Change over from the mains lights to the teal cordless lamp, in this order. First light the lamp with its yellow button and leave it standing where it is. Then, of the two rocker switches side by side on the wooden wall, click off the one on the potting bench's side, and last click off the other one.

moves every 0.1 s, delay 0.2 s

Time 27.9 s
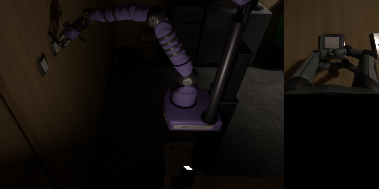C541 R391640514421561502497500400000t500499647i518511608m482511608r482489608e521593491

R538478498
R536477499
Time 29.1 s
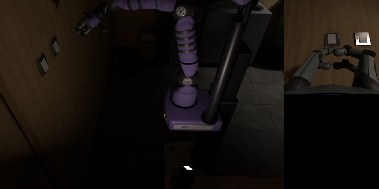C541 R419623513421561502497500400000t500500647i518511608m482511608r482489608e549582487

Rt512444504i500546538m500546538r500454538
Rt513443499i500556527m500556527r500444527
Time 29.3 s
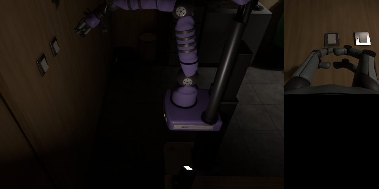C541 R419623513421561502497500400001t501495649i518512614m482512614r482488614e549582487

Rt509458493i500542510m500542510r500458510
Rt506477493i500524499m500524499r500476499
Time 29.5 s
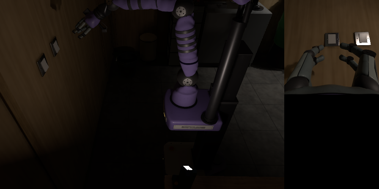C541 R419623513421561502497500400064t509459654i518539644m482539644r482461644e549582487

Rt504489496
Rm500505499r500495499
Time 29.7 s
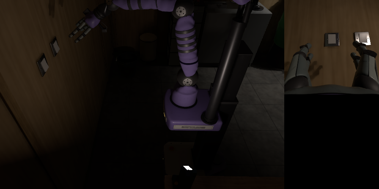C541 R419623513421561502497500400118t515433649i518567648m482567648r482433648e549582487

Ri500502500
hold
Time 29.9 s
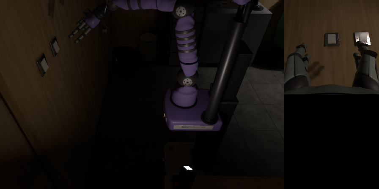C541 R419623513421561502497500400126t517427647i518573647m482573647r482427647e549582487

hold
hold
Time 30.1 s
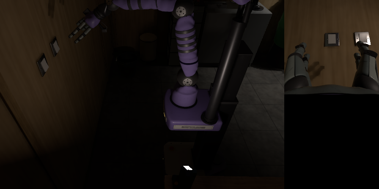C541 R419623513421561502497500400126t518425647i518574646m482574646r482426646e549582487

hold
hold
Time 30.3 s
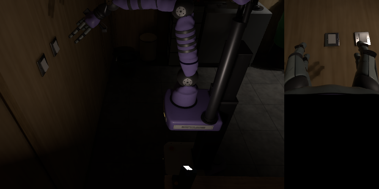C541 R419623513421561502497500400126t518425647i518574647m482574646r482426646e549582487

hold
hold
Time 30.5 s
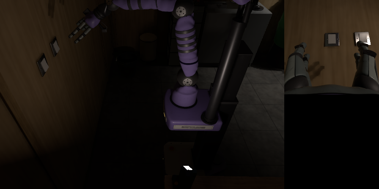C541 R419623513421561502497500400126t518426647i518574647m482574646r482426646e549582487

hold
hold
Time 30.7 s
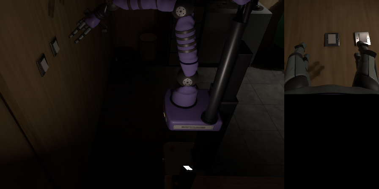C541 R419623513421561502497500400126t518426647i518574647m482574646r482426646e549582487

done
